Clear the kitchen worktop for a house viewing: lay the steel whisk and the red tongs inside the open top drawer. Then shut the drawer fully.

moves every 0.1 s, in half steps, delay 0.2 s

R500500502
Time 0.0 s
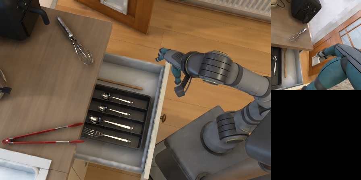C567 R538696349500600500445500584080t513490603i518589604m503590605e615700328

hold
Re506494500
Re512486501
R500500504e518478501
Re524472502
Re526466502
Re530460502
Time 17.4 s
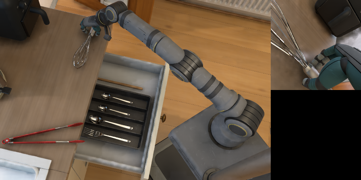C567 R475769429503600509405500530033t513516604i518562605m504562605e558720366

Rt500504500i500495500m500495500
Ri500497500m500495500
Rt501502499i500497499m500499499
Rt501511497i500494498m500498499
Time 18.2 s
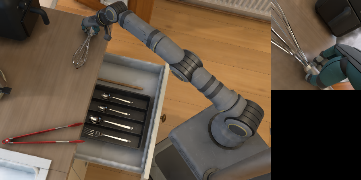C567 R475770429503600509405500530015t513527604i518553605m504555605e558720366

hold
hold
hold
R502494502
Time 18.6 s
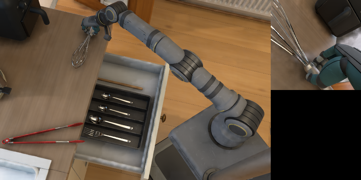C567 R475770429503600509405500530014t513527604i517553605m504555605e558720366

R502490500
R504482500498502500500
R504476498
R504466494
R505458488500500502500
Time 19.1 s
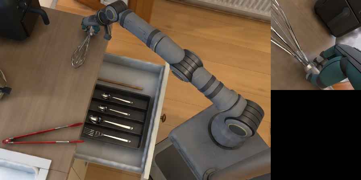C567 R476768428503600508405501530014t513527604i517553605m504555605e558720366

R506452479500496502500
R508452471500494500500t501516494
R507456467498490500500
R507462463500490500500
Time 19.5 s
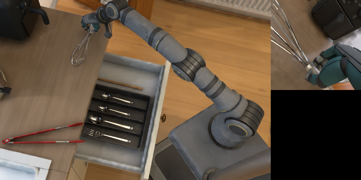C567 R476761426502600508404500529014t513527604i517553605m504555605e559713363

R507470465500488500500
R507476467500490500500e506464473
R508482471500490500500
R506486477498492500500
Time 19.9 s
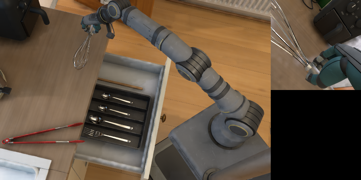C567 R477756420502600509403500523014t512527604i517553605m504555605e561706359

R507490483
R505492490
R504496494500498500500
hold
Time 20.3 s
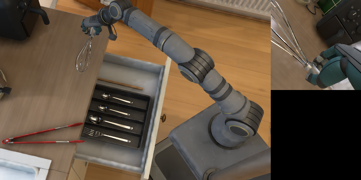C567 R477754417502600508402500520014t512527604i517553605m504555605e562703357

hold
hold
R504496496500498500500
R505496490500496500500
R508496475500490500500
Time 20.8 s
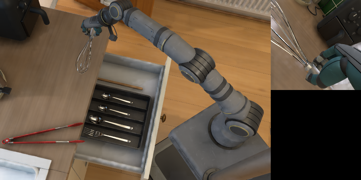C567 R478754416502600508402500519014t512527604i517553605m504555605e562702357

R513498463498486500500
R516498449498480500500
R521500436498476500500
R524500424498472500500
